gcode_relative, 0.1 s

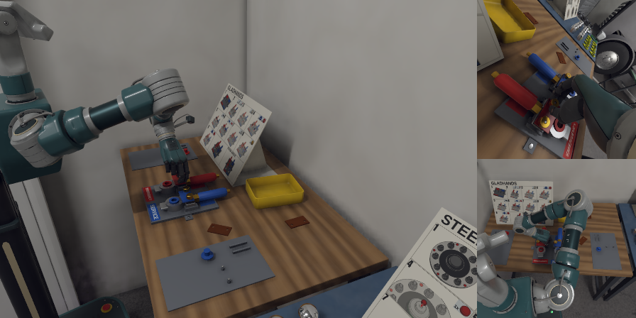R 440 -140 941, -1 -1 -100, -6 -100 1, 10, tips 16 36 123, 24 61 125, 5 60 124, -10 43 56, -22 42 51. Base. Camera 51 -1086 1530, 49 74 -46, 83 -56 -1

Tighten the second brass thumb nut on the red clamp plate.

G91 G1 X0.4 Y0.3 Z1.5 A-0.1 B-0.3 C-2.0 S0.0
M100 (thumb) -0.4 -1.4 0.3
